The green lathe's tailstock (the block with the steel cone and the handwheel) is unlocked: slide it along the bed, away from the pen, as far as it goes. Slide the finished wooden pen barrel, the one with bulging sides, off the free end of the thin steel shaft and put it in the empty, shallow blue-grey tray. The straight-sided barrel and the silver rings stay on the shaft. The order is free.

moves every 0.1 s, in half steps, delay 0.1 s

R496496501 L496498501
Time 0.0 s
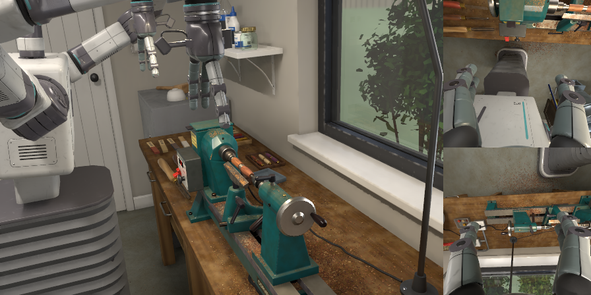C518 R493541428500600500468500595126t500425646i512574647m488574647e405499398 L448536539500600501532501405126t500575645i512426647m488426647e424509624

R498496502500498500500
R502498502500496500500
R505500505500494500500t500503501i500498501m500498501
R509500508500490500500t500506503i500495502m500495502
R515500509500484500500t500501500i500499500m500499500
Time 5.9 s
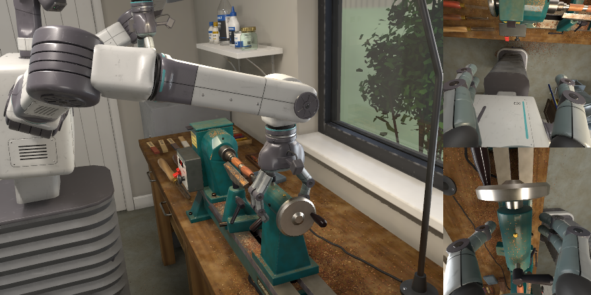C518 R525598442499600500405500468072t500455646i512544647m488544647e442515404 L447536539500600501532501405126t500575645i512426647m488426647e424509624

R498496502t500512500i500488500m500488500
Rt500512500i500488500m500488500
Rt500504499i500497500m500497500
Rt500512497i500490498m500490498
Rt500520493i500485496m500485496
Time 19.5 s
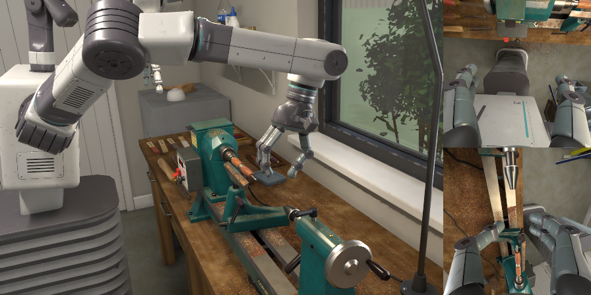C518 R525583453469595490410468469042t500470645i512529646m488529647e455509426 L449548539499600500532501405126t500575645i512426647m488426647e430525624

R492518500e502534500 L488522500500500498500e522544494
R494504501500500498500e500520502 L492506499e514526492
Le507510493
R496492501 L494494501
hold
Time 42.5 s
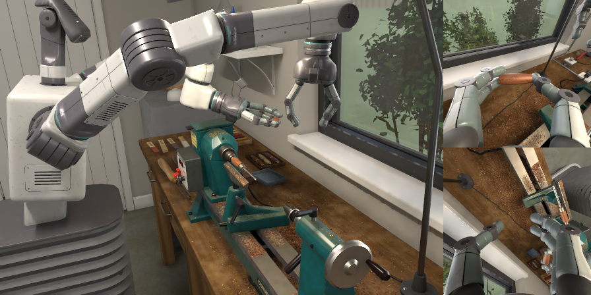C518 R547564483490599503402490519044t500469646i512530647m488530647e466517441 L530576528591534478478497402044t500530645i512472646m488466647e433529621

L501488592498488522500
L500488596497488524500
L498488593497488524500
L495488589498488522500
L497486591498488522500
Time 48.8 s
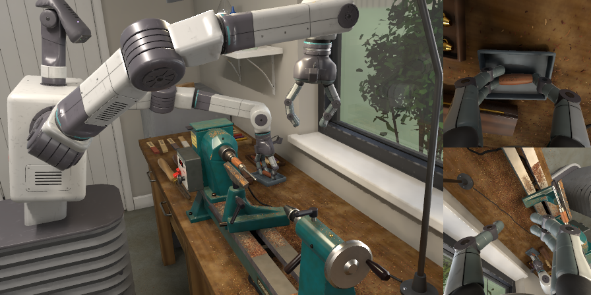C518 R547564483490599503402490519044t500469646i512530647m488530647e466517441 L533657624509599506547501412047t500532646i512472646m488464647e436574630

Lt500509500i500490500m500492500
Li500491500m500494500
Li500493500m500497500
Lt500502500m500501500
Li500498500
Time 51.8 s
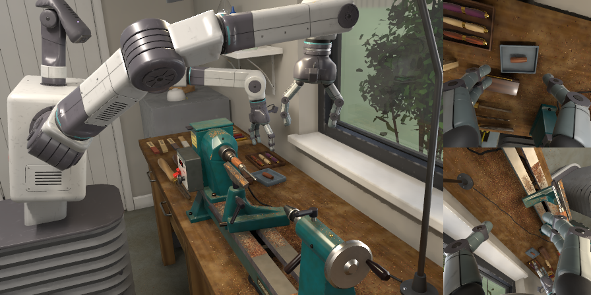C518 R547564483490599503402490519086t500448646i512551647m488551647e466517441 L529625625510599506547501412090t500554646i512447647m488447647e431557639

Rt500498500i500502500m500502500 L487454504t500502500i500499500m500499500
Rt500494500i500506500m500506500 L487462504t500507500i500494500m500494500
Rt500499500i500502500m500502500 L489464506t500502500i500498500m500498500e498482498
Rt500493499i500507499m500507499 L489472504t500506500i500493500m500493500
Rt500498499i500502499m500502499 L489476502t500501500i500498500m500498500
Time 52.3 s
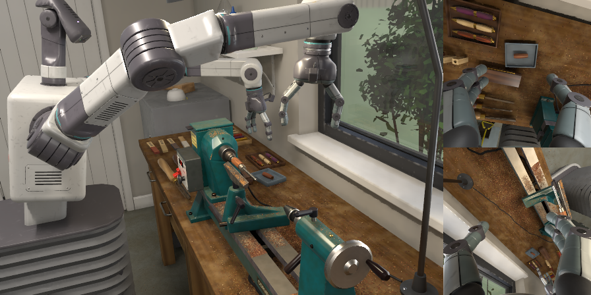C518 R547564483490599503402490519097t500443646i512557647m488557647e466517441 L527614626510599506547501412100t500559646i512442647m488442647e429551642

Rt500493500i500507500m500507500 L492484500t500506500i500493500m500494500
Rt500491500i500510500m500510500 L496488501t500507500i500490500m500490499
Rt500489501i500514500m500514500 Lt500511500i500487499m500488499
Lm500491499
Rt500496500 Lt500506500i500496500
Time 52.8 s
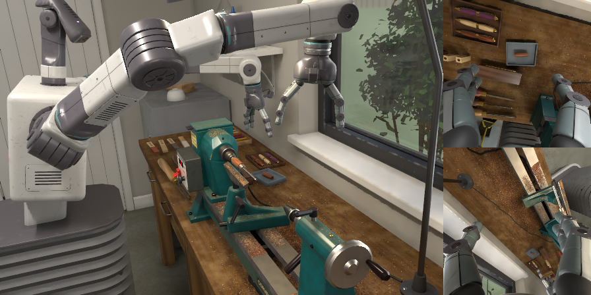C518 R547564483490599503402490519125t500429646i512572647m488572647e466517441 L526611626509599506547501412126t500571646i512428646m488428647e428549643

Rt500497499
hold
L496498501
Rt500499500 Li500501500
hold
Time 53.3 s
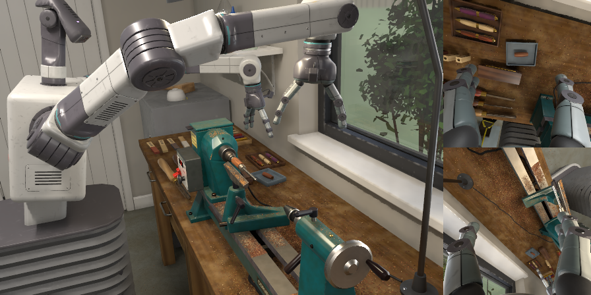C518 R547564483490599503402490519126t500426645i512574647m488574646e466517441 L526611626509599506547501412126t500575646i512425646m488426646e428549643

hold
hold
hold
hold
hold
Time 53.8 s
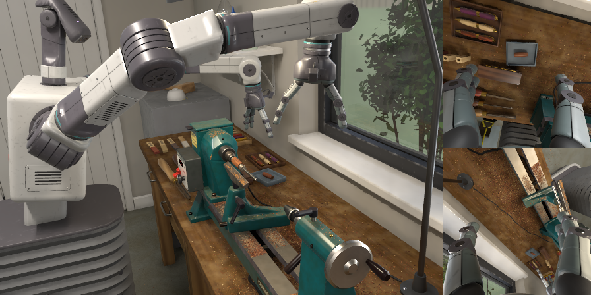C518 R547564483490599503402490519126t500425645i512574647m488574646e466517441 L526612626509599506547501412126t500575646i512426646m488426646e428549643

done
